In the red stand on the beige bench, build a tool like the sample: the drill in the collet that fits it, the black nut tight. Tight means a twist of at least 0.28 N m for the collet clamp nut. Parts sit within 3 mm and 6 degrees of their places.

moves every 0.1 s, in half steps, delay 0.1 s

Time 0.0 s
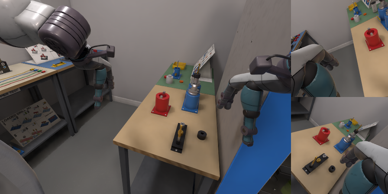C530 R562559326501600501507499600119t521487652i530630654m506630655e547421225 L463565366500600500492500400119t521513652i530370654m506370654e348486355

hold
E508502
E529505
E560511
E594517
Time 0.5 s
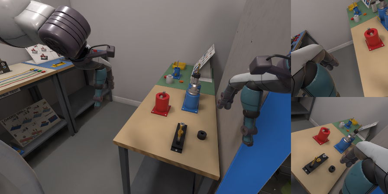C530 R562559326501600501507499600119t521487652i530630654m506630655e547421225 L463565366500600500492500400119t521513652i530370654m506370654e348486355

E622523
E642527
E652528
E650528
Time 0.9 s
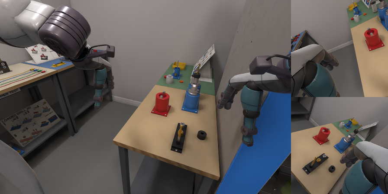C530 R562559326501600501507499600119t521487652i530630654m506630655e547421225 L463565366500600500492500400119t521513652i530370654m506370654e348486355

E637525
E613521
E581515
E547509
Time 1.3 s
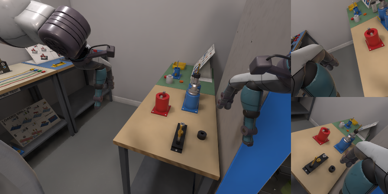C530 R562559326501600501507499600119t521487652i530630654m506630655e547421225 L463565366500600500492500400119t521513652i530370654m506370654e348486355

hold
hold
hold
hold
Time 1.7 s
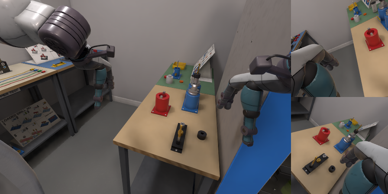C530 R562559326501600501507499600119t521487652i530630654m506630655e547421225 L463565366500600500492500400119t521513652i530370654m506370654e348486355

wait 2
B501501500
B505504503
B511509507
B519515512
B526521516
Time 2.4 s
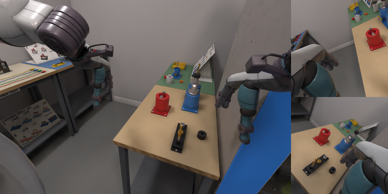C530 R560559329500600501506499600119t521487652i530630654m506630655e545421229 L461565368499600500493500400119t521513652i530370654m506370654e345486357

B532526520
B536530523
B540533526
B543536527
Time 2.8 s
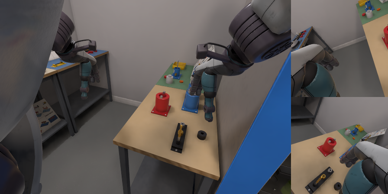C530 R543559351500600501500499600119t521487652i530630654m506630655e535421249 L442565384500600500499500400119t521513652i530370654m506370654e328486366

B545537528
B545538529
B544538529
B543536527
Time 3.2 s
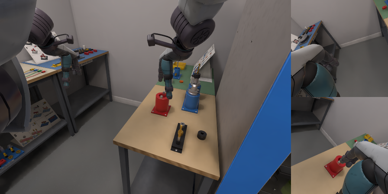C530 R518559380501600501492499600119t521487652i530630654m506630655e518421278 L414565405500600500507500400119t521513652i530370654m506370654e302486377

B540533525
B536530523
B531526520
B525520516
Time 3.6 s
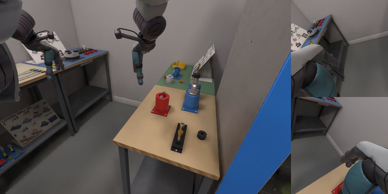C530 R491559405501600500485500599119t521487652i530630654m506630655e499421304 L386565422500600499515499401119t521513652i530370654m506370654e277486386

B519515512
B512510508
hold
hold
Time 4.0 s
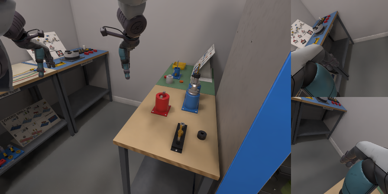C530 R477559417501600500481500598119t521487652i530630654m506630655e490421316 L372565430500600499518499402119t521513652i530370654m506370654e264486389

hold
hold
hold
hold
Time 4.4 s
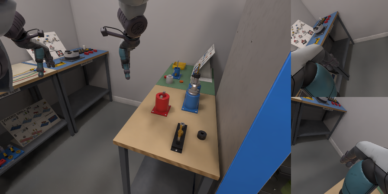C530 R478559416500600501481499598119t521487652i530630654m506630655e490421315 L373565429500600500518500402119t521513652i530370654m506370654e264486389

hold
hold
hold
hold
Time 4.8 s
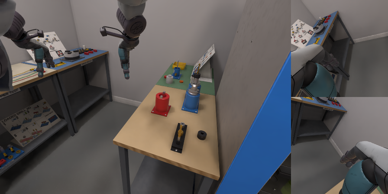C530 R478559417501600501481499598119t521487652i530630654m506630655e490421316 L372565429500600499518499402119t521513652i530370654m506370654e264486389

hold
E494499
E477497
E450494
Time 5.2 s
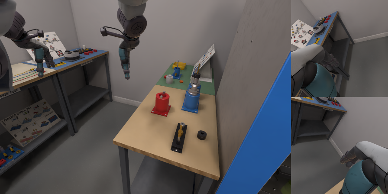C530 R478559417501600501481499598119t521487652i530630654m506630655e490421316 L372565429500600500518500402119t521513652i530370654m506370654e264486389

E419490
E390487
E366484
E348481
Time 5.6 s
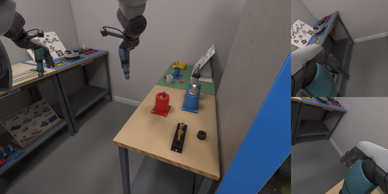C530 R478559417500600501481499598119t521487652i530630654m506630655e490421316 L372565429500600500518500402119t521513652i530370654m506370654e264486389

E337480
E334479
E338480
E351481
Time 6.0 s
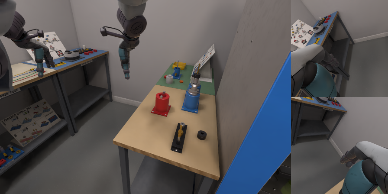C530 R478559417501600501481499598119t521487652i530630654m506630655e490421316 L372565429500600500518500402119t521513652i530370654m506370654e264486389

E371484
E397487
E427491
hold
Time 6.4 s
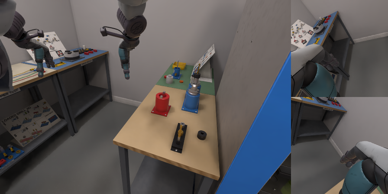C530 R478559417501600501481499598119t521487652i530630654m506630655e490421316 L372565429500600500518500402119t521513652i530370654m506370654e264486389

hold
hold
hold
hold
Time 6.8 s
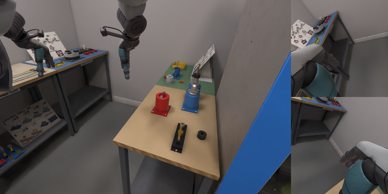C530 R478559417501600501481499598119t521487652i530630654m506630655e490421316 L372565429500600500518500402119t521513652i530370654m506370654e264486389

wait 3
Ri501500500
Ri502500500m501500500
Ri503500500m502500500
Rm503500500
hold
hold
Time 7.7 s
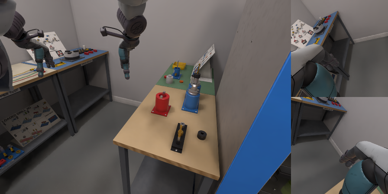C530 R478559417501600501481499598119t521486652i533629654m508630655e490421316 L372565429500600500518500402119t521513652i530370654m506370654e264486389

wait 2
R529504508500502500500t500502501i501495501m500498500
R560510517500504500500t500505501i501491501m500494500
R585514525500506500500t500509501i500490500m500491500
R597516529500508500500t500511501i500490500m500490500
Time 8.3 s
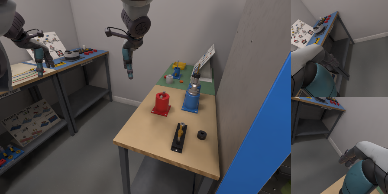C530 R484560418501600501482499598117t521488652i534624655m509628654e492423316 L372565429500600500518500402119t521513652i530370654m506370654e264486389

R602516530500508500500t500511501i500495500m500490500
R600518529500508500500i500495500m500490500
R600516529500508500500i500495500m500495500
R600516529500508500500t500501498m500496500
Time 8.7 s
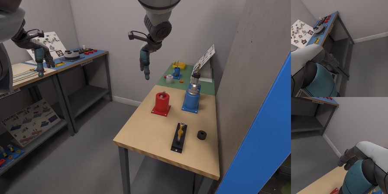C530 R505563425500600500487500599092t522502655i534614655m509614654e499429321 L372565429500600500518500402119t521513652i530370654m506370654e264486389

R599516530501508498500t500498500
R600516529500508497500t500512500i500492500m500491499e530536524
R600516529500508497500t500501500i500501500m500499500e530538527
R600516529501508498500t500500499i500502500m500502500
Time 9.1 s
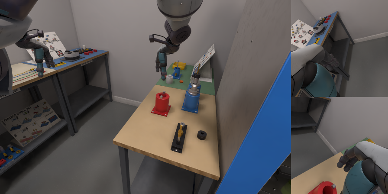C530 R526567431500600500493500600084t522504654i534608655m509609654e505436327 L372565429500600500518500402119t521513652i530370654m506370654e264486389

R600514529501508498500t500497499
R600516529500508500500
R599516530500508500500
R599516530501508498500
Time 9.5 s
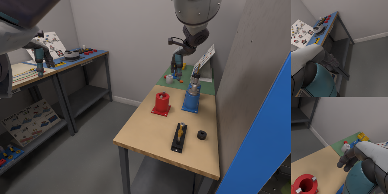C530 R548570437499600500499500600085t522505653i534610655m509610654e511445334 L372565429500600500518500402119t521513652i530370654m506370654e264486389

R600516529501508498500
R598516527501508498500
R585514525500508497500
R569512519500506497500
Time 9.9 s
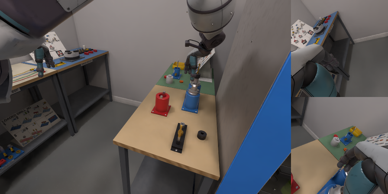C530 R569573443499600500504500600085t522505653i534610655m509611654e516457342 L372565429500600500518500402119t521513652i530370654m506370654e264486389

R537506512
R512500504
hold
hold
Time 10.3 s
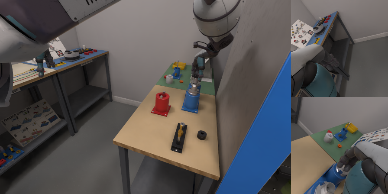C530 R578575446499600499507501600085t522505653i534610655m509611654e518463346 L372565429500600500518500402119t521513652i530370654m506370654e264486389

R498500499
hold
R500516500
R500540500
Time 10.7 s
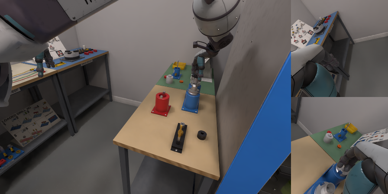C530 R578575446500600500507500600085t522505653i534610655m509611654e518463346 L372565429500600500518500402119t521513652i530370654m506370654e264486389

R500566500
R499582502
R500584500
R500570500
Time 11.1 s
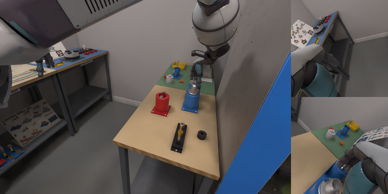C530 R578587446500600499507501600085t522505653i534610655m509611654e522470347 L372565429500600500518500402119t521513652i530370654m506370654e264486389

R500552500
R498536499
R498522499
R500510500
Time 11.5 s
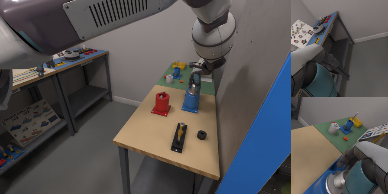C530 R578599446500600499507501600085t522505653i534610655m509611654e525479348 L372565429500600500518500402119t521513652i530370654m506370654e264486389

hold
hold
hold
Rt500505500i500497500m500496500
Rt500506500i500495500m500495500
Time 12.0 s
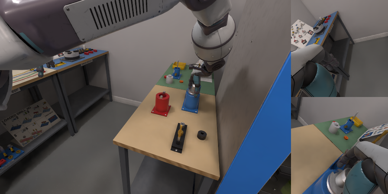C530 R578601446500600499507501600084t522506653i534610655m509610654e525480348 L372565429500600500518500402119t521513652i530370654m506370654e264486389

Rt500506500i500495500m500495500
Rt500505500i500495500m500495500
Rt500505500i500495500m500495500
Rt499505500i500495500m500495500
